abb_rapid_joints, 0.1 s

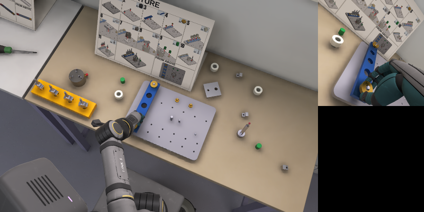R joints -22 -30 24 133 -22 56 68, 293 169 60, -1 1 -100, 98 -22 -1, 18, tips 13 24 104, 19 56 105, 3 54 104. Torso joints 385. Base. Camera 9 -63 1126, 34 16 -93, 44 -90 1
MoveAbsJ [-21.9,-30.1,24.4,133.4,-22.2,55.9,67.9], vmax, fine, tool0;
g_MoveTo 18.1;
Set_thumb [12.5,24.1,104.2];
Set_index [18.5,56.0,105.0];
Set_middle [3.2,53.5,104.4];
Set_torso [385.3];
Set_base [0.0,0.0,0.0];

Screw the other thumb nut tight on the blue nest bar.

MoveAbsJ [-11.8,-21.3,38.0,124.8,-25.3,71.3,94.0], vmax, fine, tool0;
g_MoveTo 3.0;
Set_thumb [20.1,62.2,83.0];
Set_index [16.7,30.8,93.0];
Set_middle [3.9,41.1,98.7];
Set_base [0.1,-0.2,0.0];
